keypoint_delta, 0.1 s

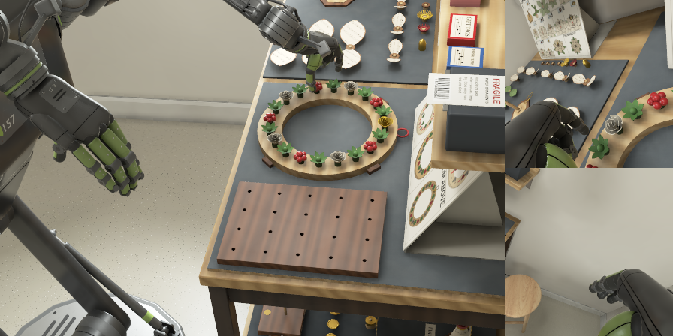R -271 718 803, 0 100 0, 90 0 -43, 96, tips 15 -12 123, 21 106 124, 4 106 125, -13 107 122, -28 104 102. L 56 1131 1502, 4 100 4, -70 5 -71, 47, tips 15 -6 124, 15 -91 126, 6 -44 74, -10 -40 66, -21 -39 59. Base. Camera 1217, -6 68 73, 100 9 0

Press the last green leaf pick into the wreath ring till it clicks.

R498499500501501500501501500 L496481498491501504512501494t500503500i500500500m501500500r500500500l500500500 B500500500
